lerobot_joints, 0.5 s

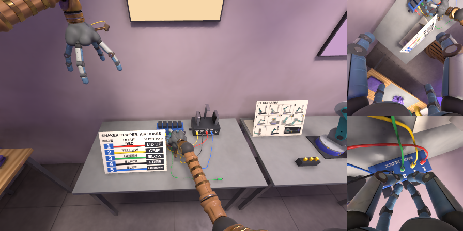R joints -16 10 1 81 7 -32 -29, 825 -16 99, 81 29 -51, 33 49 81, 22, tips 0 -21 179, 21 0 178, 0 21 179, -22 0 179. L joints 46 107 -78 76 -76 105 -56, 764 336 676, 0 0 -100, 0 -100 0, 195, tips 0 110 179, 110 0 179, 0 -110 179, -110 0 179. Torso joints 533. Base. Camera 120 0 982, 72 -3 -70, -4 -100 0
{"right_j1.pos": -16.2, "right_j2.pos": 9.8, "right_j3.pos": 0.8, "right_j4.pos": 81.5, "right_j5.pos": 6.9, "right_j6.pos": -31.6, "right_j7.pos": -28.7, "right_grip.pos": 11, "right_thumb_x.pos": 0.0, "right_thumb_y.pos": -21.2, "right_thumb_z.pos": 178.9, "right_index_x.pos": 20.9, "right_index_y.pos": -0.3, "right_index_z.pos": 178.4, "right_middle_x.pos": -0.1, "right_middle_y.pos": 20.7, "right_middle_z.pos": 178.6, "right_ring_x.pos": -21.7, "right_ring_y.pos": -0.3, "right_ring_z.pos": 179.4, "left_j1.pos": 46.1, "left_j2.pos": 106.6, "left_j3.pos": -78.3, "left_j4.pos": 76.3, "left_j5.pos": -76.3, "left_j6.pos": 104.8, "left_j7.pos": -56.3, "left_grip.pos": 100, "left_thumb_x.pos": 0.0, "left_thumb_y.pos": 109.8, "left_thumb_z.pos": 178.8, "left_index_x.pos": 109.8, "left_index_y.pos": 0.0, "left_index_z.pos": 178.8, "left_middle_x.pos": 0.0, "left_middle_y.pos": -109.8, "left_middle_z.pos": 178.8, "left_ring_x.pos": -109.8, "left_ring_y.pos": 0.0, "left_ring_z.pos": 178.8, "t1.pos": 533.4, "forward.pos": 0.0, "left.pos": 0.0, "turn_left.pos": 0.0}

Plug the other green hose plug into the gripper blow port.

{"right_j1.pos": -16.2, "right_j2.pos": 9.0, "right_j3.pos": 0.8, "right_j4.pos": 83.6, "right_j5.pos": 6.6, "right_j6.pos": -32.8, "right_j7.pos": -28.3, "right_grip.pos": 12, "right_thumb_x.pos": 0.0, "right_thumb_y.pos": -21.0, "right_thumb_z.pos": 178.9, "right_index_x.pos": 20.9, "right_index_y.pos": -0.2, "right_index_z.pos": 178.4, "right_middle_x.pos": -0.3, "right_middle_y.pos": 20.7, "right_middle_z.pos": 178.6, "right_ring_x.pos": -22.3, "right_ring_y.pos": 0.2, "right_ring_z.pos": 179.0, "left_j1.pos": 46.1, "left_j2.pos": 106.6, "left_j3.pos": -78.3, "left_j4.pos": 76.3, "left_j5.pos": -76.3, "left_j6.pos": 104.8, "left_j7.pos": -56.3, "left_grip.pos": 100, "left_thumb_x.pos": 0.0, "left_thumb_y.pos": 109.8, "left_thumb_z.pos": 178.8, "left_index_x.pos": 109.9, "left_index_y.pos": 0.0, "left_index_z.pos": 178.8, "left_middle_x.pos": 0.0, "left_middle_y.pos": -109.9, "left_middle_z.pos": 178.8, "left_ring_x.pos": -109.9, "left_ring_y.pos": 0.0, "left_ring_z.pos": 178.8, "t1.pos": 533.4, "forward.pos": 0.1, "left.pos": 0.0, "turn_left.pos": 0.0}
